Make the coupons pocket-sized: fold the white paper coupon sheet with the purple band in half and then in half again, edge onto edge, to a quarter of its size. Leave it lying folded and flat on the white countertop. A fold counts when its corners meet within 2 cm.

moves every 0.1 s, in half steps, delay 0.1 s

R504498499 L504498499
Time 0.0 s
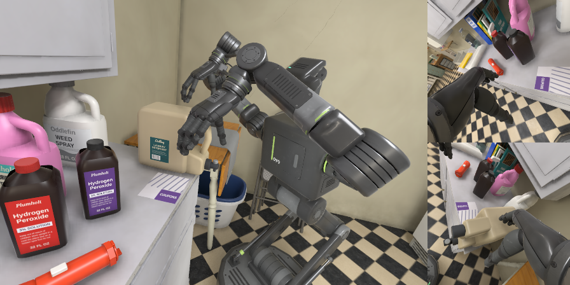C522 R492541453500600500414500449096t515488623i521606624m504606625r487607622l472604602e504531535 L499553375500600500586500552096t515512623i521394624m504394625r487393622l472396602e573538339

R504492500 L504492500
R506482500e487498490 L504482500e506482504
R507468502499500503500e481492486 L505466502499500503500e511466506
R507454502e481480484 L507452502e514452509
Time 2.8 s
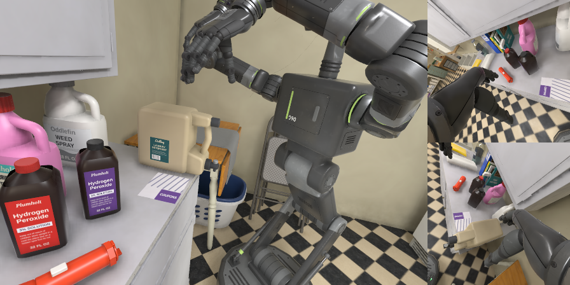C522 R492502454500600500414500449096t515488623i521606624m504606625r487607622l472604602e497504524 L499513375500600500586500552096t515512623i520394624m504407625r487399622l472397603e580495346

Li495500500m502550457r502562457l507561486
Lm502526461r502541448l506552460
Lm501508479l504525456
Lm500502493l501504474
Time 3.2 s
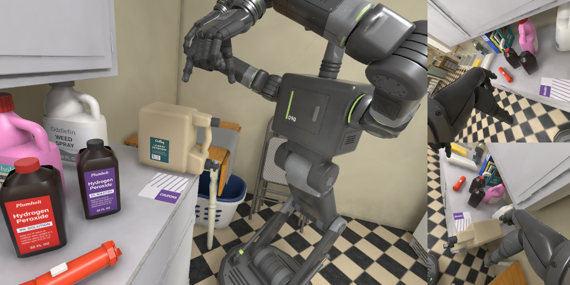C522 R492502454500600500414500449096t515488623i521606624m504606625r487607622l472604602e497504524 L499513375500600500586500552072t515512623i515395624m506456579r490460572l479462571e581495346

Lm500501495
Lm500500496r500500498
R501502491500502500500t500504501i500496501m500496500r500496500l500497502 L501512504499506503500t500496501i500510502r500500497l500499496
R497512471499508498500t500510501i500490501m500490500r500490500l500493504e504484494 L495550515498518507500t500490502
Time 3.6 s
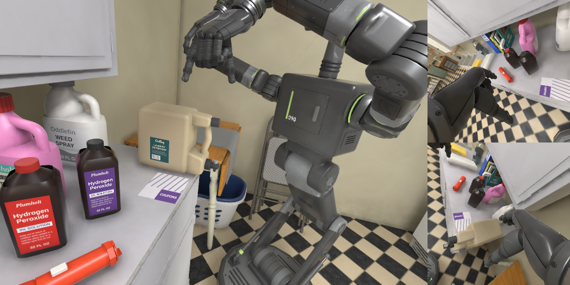C522 R492502453500600500414500449096t515489623i521604625m504605625r487606622l472604603e497504524 L499514375500600500586500551069t515511623i515397624m506457574r490460568l479461562e581495345

R492522452499514498500t500511501i500488501m500488500r500488500l500491504e507474491 L490588523498530512500t500491502i500512502m500500499r500500498
R490526442497518499500t500511500i500489500m500488500r500488500l501491504e509466486 L487608527498536512500t500499500i500501500m501500500
R488526438497518499500t500508501i500497500m500498500r500495500l500496502e507468480 L487608527499538513500t500499500i500501500m501500500
R487526441497516497500t500501500m500499500r500499500l500497501e508466477 L486606529499538513500t500485502i501514501m500500498r500499498l500500499
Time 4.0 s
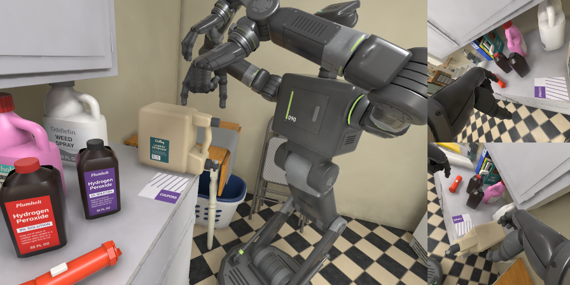C522 R490507443502600499409501458074t515503625i521591626m504592625r488591622l472594608e498498521 L495533380492600499595508531059t515505625i515405626m507457574r490460566l479461559e582508339

R487526445497516497500t500504500i500498500m500499500r500498500l500498501e503476469 L486608529499536513500t500497500i500499500m499500500r500499500l500501500
R488526447497518499500t501519499i500490500m500493500r500498500 L486608529499536513500t500493500i500506500m499500499
R487528445497518499500t500501500i500498500m500497500 L484608530499536513500t500506498i500491498m500500501r500500501
R486528443497518499500 L486606529499538513500i500494499l501500500
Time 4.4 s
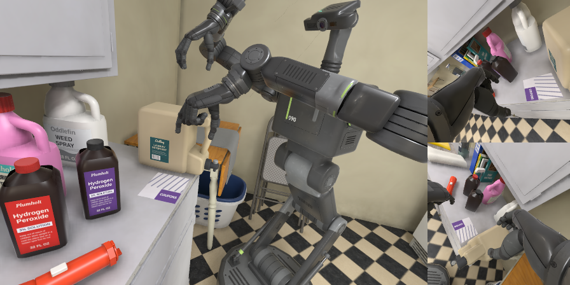C522 R487513432503600497405502469058t516514625i521585626m504588625r488590622l472592608e498495513 L492554386484599501598516506048t515497625i515411626m506457573r490459566l478461559e583522335

R486528443497516499500 L486606529499538513500
R488526442497516499500 L485606527500536515500
R489526444497516497500 L484600530499530513500
R489528444497518497500 L483582539499518509500
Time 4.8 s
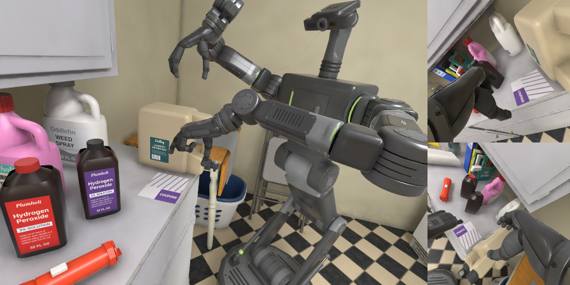C522 R483519420505600495402504480070t515505625i521589626m504589625r488590622l472592608e496495502 L488575392476597505595525482056t515502624i515404625m506457574r490460566l479461559e583536334

R487528445499518498500 L482564546
R487528445499516498500 L481554550
R487526445497516499500e503502443 L482562546
R487526445497518499500e506502444 L486576540
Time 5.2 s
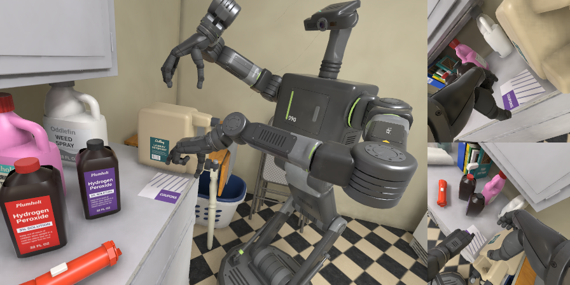C522 R480524409506600494401505491070t515505625i521589626m504589625r488590622l472592608e496496491 L484588401475597506594526479056t515502624i515404625m506457574r490460566l479461559e578545339

R487526445497518499500 L490584530
R489528444497516497500 L495574519
R490524452497514499500 L497550510
R495514472 L501524504
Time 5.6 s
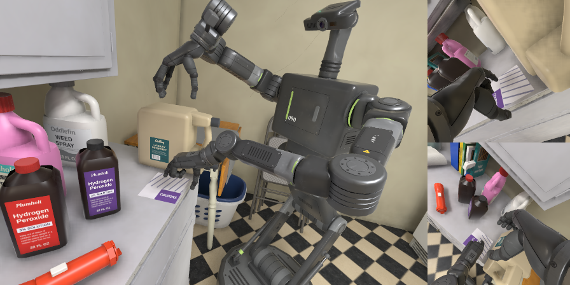C522 R477530399507599492400507502070t515505625i521589626m504589625r488590622l472592608e497497480 L482602405475597506594526479056t515502624i515404625m506457574r490460566l479461559e575554344

hold
L503498501
hold
hold
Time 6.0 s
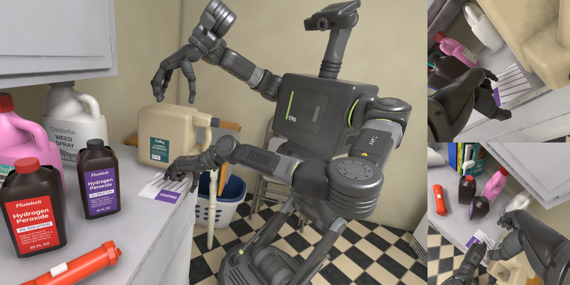C522 R477531397506599491400507504070t515505625i521589626m504589625r488590622l472592608e498498478 L482603405474596506594526479056t515502624i515404625m506457574r490460566l479461559e576555344

hold
R502496499
L503496501
hold
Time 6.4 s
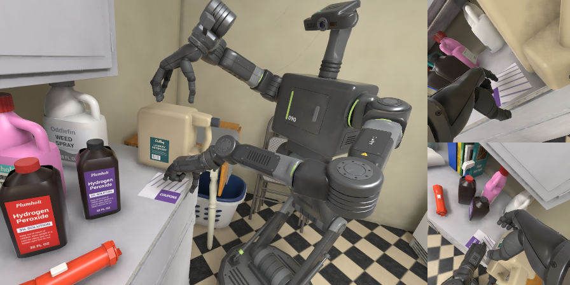C522 R477531397506599491400507504070t515505625i521589626m504589625r488590622l472592608e498498478 L482603405474596506594526480056t515502624i515404625m506457574r490460566l479461559e576554344

R505496502
hold
hold
hold
Re508482503
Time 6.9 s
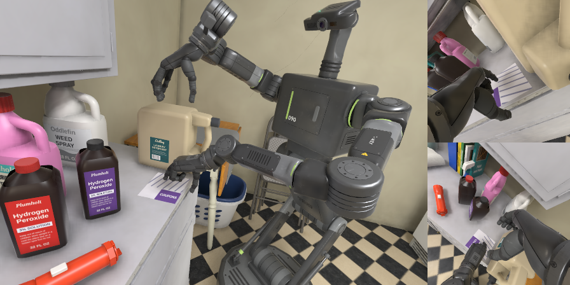C522 R477530397506599491400507504070t515505625i521589626m504589625r488590622l472592608e498498478 L482603405474596506594526480056t515502624i515404625m506457574r490460566l479461559e576554344

Re516462509
Re525448509
Re528446506 L503496501
Re531448503
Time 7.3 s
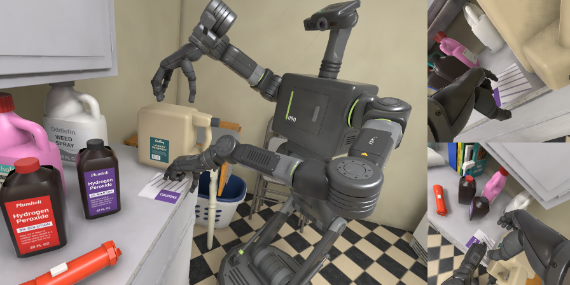C522 R477530397506599491400507504070t515505625i521589626m504589625r488590622l472592608e502489480 L482603405474596506594526480056t515502624i515404625m506457574r490460566l479461559e576554344

Re533448502
Re536450499
Re529462497
hold
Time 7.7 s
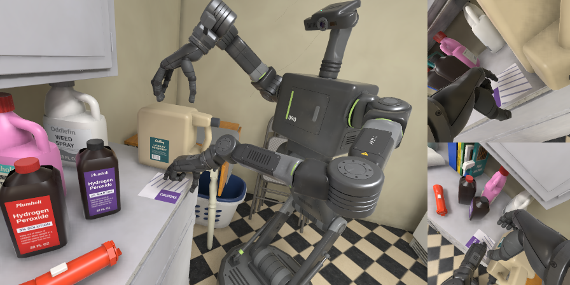C522 R477530397506599491400507504070t515505625i521589626m504589625r488590622l472592608e508479480 L482603405474596506594526480056t515502624i515404625m506457574r490460566l479461559e576554344

hold
hold
hold
L503502501
R503498501 L502506499
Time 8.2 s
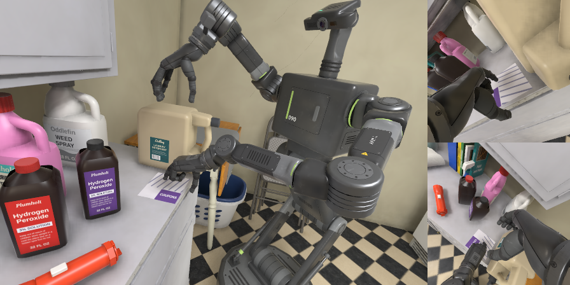C522 R477530397506599491400507504070t515505625i521589626m504589625r488590622l472592608e509479480 L482603405474596506594526480056t515502624i515404625m506457574r490460566l479461559e576554344

L502510499
L500510500
L501510502
L500510500
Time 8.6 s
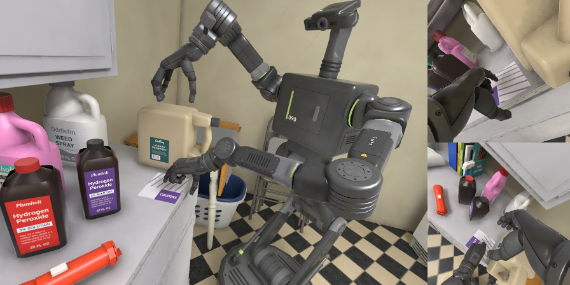C522 R477530397506599491400507504070t515505625i521589626m504589625r488590622l472592608e509479480 L482606405474596506594526480056t515502624i515404625m506457574r490460566l479461559e576556345

L502510499
L502510499
L502510499
L500510500
